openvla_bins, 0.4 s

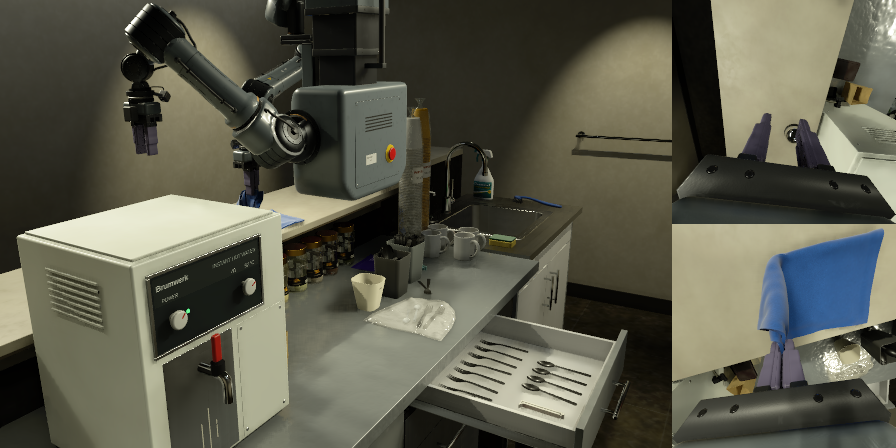R -250 -100 1806, 2 96 27, 66 -21 72, 6. L -495 -194 1578, 2 96 27, 80 15 -59, 36. Base. Camera 1667, -2 -96 -27

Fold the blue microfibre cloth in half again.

139 127 149 130 128 127 10 128 128 128 128 128 128 98 128 128 128
